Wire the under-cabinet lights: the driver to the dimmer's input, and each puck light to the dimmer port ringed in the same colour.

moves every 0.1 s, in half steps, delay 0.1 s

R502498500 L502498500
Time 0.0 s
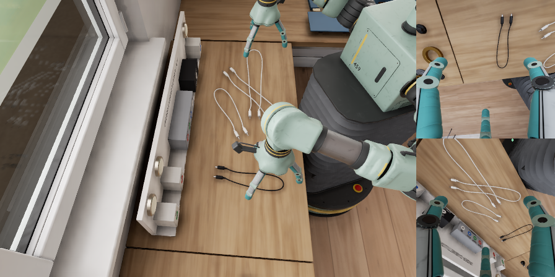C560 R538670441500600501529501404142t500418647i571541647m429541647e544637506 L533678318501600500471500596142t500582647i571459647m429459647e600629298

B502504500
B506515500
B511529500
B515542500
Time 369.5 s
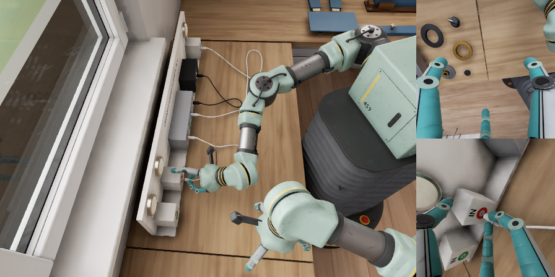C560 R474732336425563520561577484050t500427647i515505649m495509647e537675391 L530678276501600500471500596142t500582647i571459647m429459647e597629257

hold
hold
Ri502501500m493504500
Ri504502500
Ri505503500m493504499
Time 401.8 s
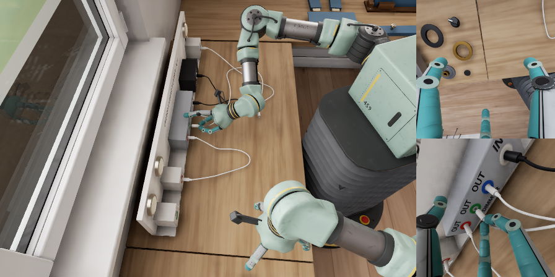C560 R483733395422563506563578495049t500417646i508502646m492502646e533659452 L530678277501600500471500596142t500582647i571459647m429459647e597629256

hold
hold
R498496498
R496496498
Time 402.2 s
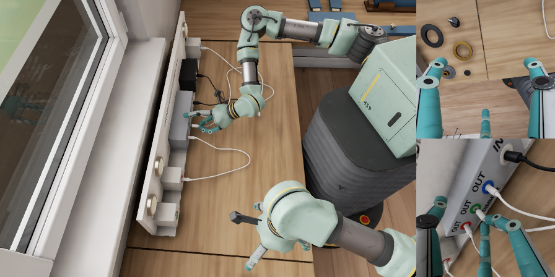C560 R483733395422563506563578495049t500417646i507503646m492503646e533659452 L530678277501600500471500596142t500582647i571459647m429459647e597629256

R494496498
R492498500
R490498500
R490498500
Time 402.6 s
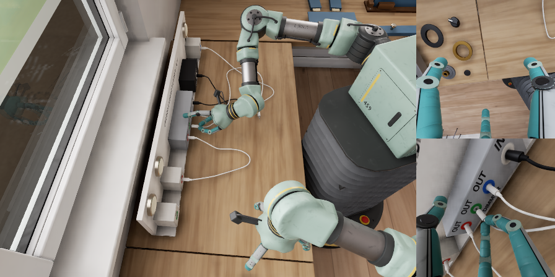C560 R482733395422563506563578495050t500417646i507503646m492503646e533659452 L530678277501600500471500596142t500582647i571459647m429459647e597629256

R490496500
R490496502
R488496502
R486496502
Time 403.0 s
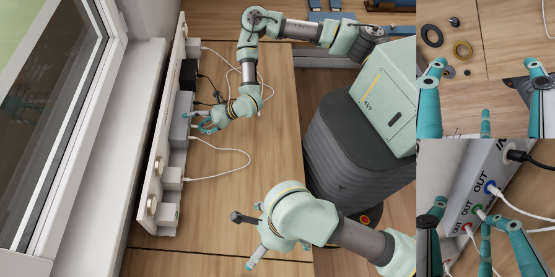C560 R482733395423563506563578495050t500417646i507505646m493504646e533659452 L530678276501600500471500596142t500582647i571459647m429459647e597629256

R484496502i494496496m506496496
R482498502i491493494m509493494
R482496502i488490492m513491491
R484498502m513492491
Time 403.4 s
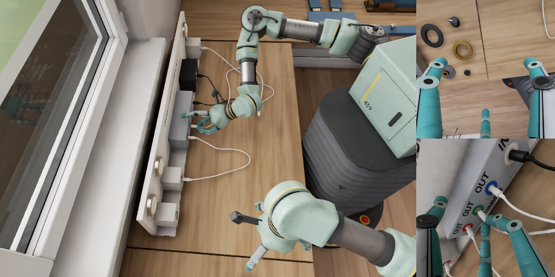C560 R481733395423563506563577495050t500417646i508504645m492503645e533659452 L531678276501600500471500596142t500582647i571459647m429459647e597629256

R480496504m514493492
Ri487493493m514494492
R480494504
hold
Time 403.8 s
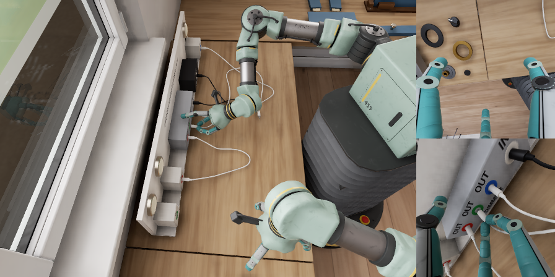C560 R481733394423564506564577495050t500417646i509504646m493503645e533659452 L531678276501600500471500596142t500582647i571459647m429459647e597629256

hold
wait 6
R484494504
R486492504
R488490504
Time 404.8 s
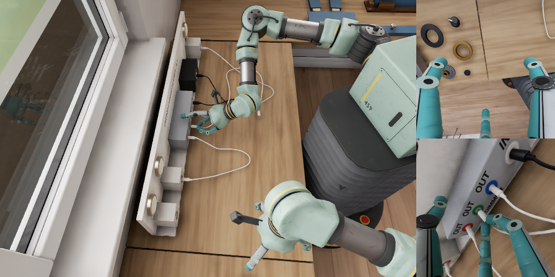C560 R481733394423564506564577495051t500417646i509504646m493504645e533659452 L531678276501600500471500596142t500582647i571459647m429459647e597630257

hold
hold
R490494504
hold
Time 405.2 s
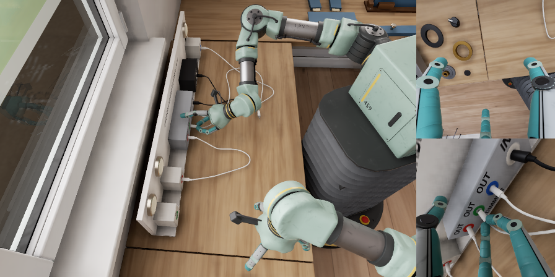C560 R480733395423564506564577495050t500417646i509504646m493503645e533659452 L530678276501600500471500596142t500582647i571459647m429459647e597629256

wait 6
R488494504
R486494504
R484494504
R484494504
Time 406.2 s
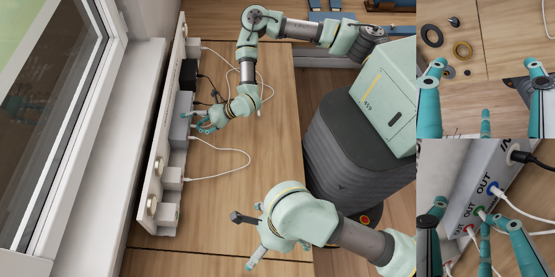C560 R480733395423564506563577495050t500417646i509503646m493503645e533659452 L530678276501600500471500596142t500582647i571459647m429459647e597629256

R484494502
R484492502
hold
hold
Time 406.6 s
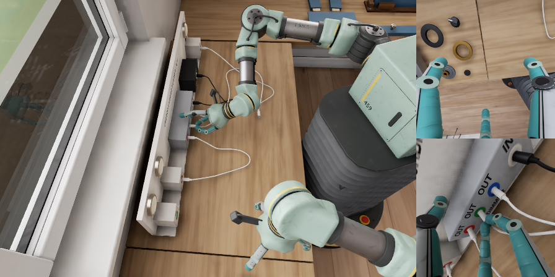C560 R479733395423564506564577495050t500417646i509503646m493503645e533659452 L531678276501600500471500596142t500582647i571459647m429459647e597629256

hold
hold
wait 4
Ri507504500m493504500
hold
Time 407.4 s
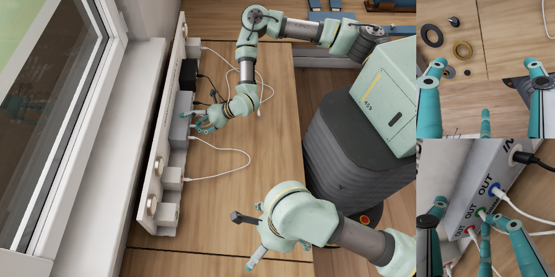C560 R479732395423564506564577495052t500417646i509505646m492505645e533658452 L531678276501600500471500596142t500582647i571459647m429459647e597629256

R488496504i507503500m492503500
Ri508503499m492503499
Ri504502500m495503500
Ri500501501m499501501
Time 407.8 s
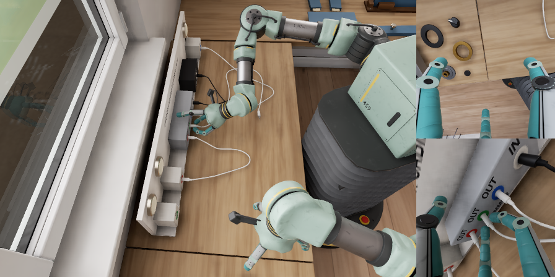C560 R477732395422563506563578495064t500417646i517508645m484508644e533658452 L530678277501600500471500596142t500582647i571459647m429459647e597629256

Ri497500501m502500502
hold
hold
hold
R504490500
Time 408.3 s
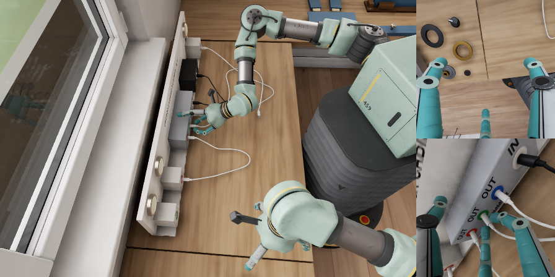C560 R477732395422563506562578495062t500417646i515509646m485509646e533658452 L530678277501600500471500596142t500582647i571459647m429459647e597629256

R506480500
R512468500
R516462500
R520468500498496500500
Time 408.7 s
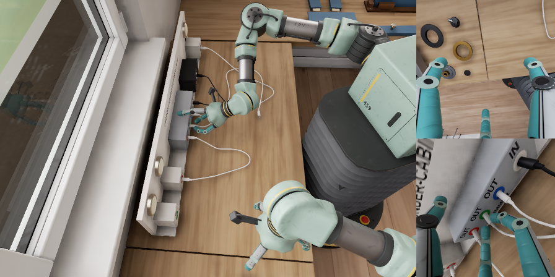C560 R478729395422563506562578495062t500417646i515509646m485509646e534657452 L530678277501600500471500596142t500582647i571459647m429459647e597629256

R522480502498490500500
R530490506496480500500
R540494508494472502500
R550496512490464502500
